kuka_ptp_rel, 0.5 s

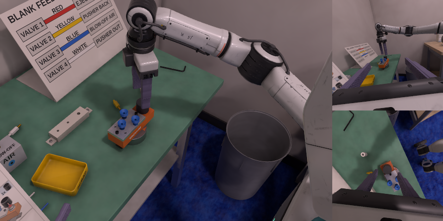R joints 95 25 -74 57 -96 108 155, 591 -224 984, 0 0 -100, -84 55 0, 72. L joints -4 48 11 133 112 -50 135, 395 124 1045, 39 -92 -7, -92 -39 -3, 128. Torso joints 300. Camera 200 251 1602, 36 -57 -74, -80 -60 7

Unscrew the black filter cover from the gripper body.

R: PTP_REL {A1 -2.12, A2 1.28, A3 -0.39, A4 1.84, A5 -0.59, A6 -1.79, A7 0.91}
R: GRIP(53.7)
L: PTP_REL {A1 -0.05, A2 -0.05, A3 0.08, A4 -0.07, A5 0.10, A6 -0.08, A7 -0.11}
